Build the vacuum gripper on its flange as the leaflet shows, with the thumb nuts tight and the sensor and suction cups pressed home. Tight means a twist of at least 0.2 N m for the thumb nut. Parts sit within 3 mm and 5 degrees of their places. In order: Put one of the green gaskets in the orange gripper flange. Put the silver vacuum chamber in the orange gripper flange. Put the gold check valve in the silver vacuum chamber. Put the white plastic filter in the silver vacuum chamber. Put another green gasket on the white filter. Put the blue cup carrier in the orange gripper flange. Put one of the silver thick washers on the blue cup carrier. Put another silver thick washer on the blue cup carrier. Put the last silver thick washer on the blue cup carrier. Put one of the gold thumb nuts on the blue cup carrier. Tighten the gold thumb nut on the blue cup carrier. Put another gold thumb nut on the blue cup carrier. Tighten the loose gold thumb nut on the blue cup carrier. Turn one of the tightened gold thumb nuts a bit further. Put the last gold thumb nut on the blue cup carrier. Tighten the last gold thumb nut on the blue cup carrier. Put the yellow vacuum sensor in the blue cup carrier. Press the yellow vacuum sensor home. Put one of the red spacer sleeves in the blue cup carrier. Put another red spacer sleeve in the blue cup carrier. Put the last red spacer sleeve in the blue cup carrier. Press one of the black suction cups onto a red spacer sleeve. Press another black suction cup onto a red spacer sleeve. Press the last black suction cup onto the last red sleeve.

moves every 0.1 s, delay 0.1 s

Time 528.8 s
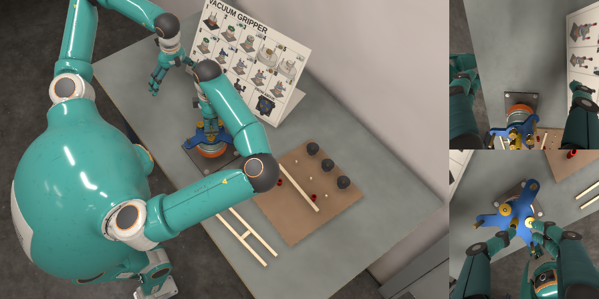C560 R486774437500600500511500401025t500478646i512520646m488520647e517721368 L456781486499600500582501557126t500584640i512417641m488417641e393725526

R500500500
R500501500
R500504499
R499505499
R500505500
R500505500
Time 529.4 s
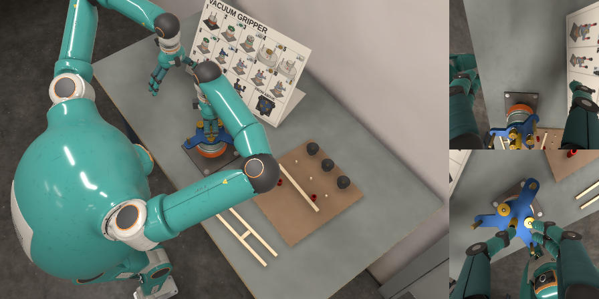C560 R486776436500600500511500401025t500478646i512520646m488520647e517721368 L456781486499600500582501557126t500584640i512417641m488417641e393725526

R500504500
R500503500
R500504500
R500505500
